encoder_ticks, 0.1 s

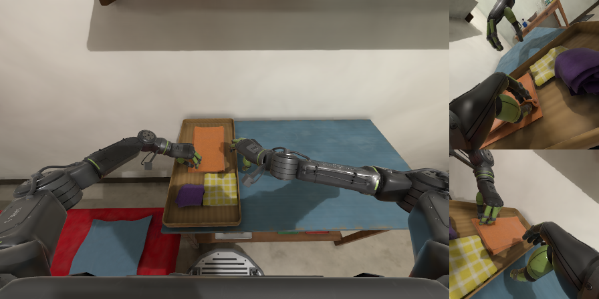R joints 57 45 -85 119 12 -45 62, 467 -51 891, 28 20 -94, 77 53 34, 70, tips 15 4 125, 21 89 126, 4 89 125, -12 90 121, -28 91 109. L joints 53 37 -74 63 128 -57 -92, 499 133 793, 1 -32 -95, -3 95 -32, 3, tips 16 -37 123, 24 -55 125, 6 -55 124, -9 -41 57, -21 -41 52. Torso joints 449. Base. Head 0 51. Camera 99 0 1411, 62 0 -78, 0 -100 0
2693,2564,1078,3397,2188,1531,2751,70,15,4,125,21,89,126,4,89,125,-12,90,121,-28,91,109,2646,2473,1211,2767,3503,1400,997,3,16,-37,123,24,-55,125,6,-55,124,-9,-41,57,-21,-41,52,449,0,0,2048,2049,2634

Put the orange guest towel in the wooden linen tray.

2693,2564,1078,3397,2188,1531,2751,71,15,4,125,21,89,126,4,90,125,-12,90,121,-28,91,109,2634,2473,1229,2758,3522,1389,974,7,15,-33,123,23,-62,125,6,-63,125,-10,-41,61,-21,-39,57,449,0,0,2048,2049,2633
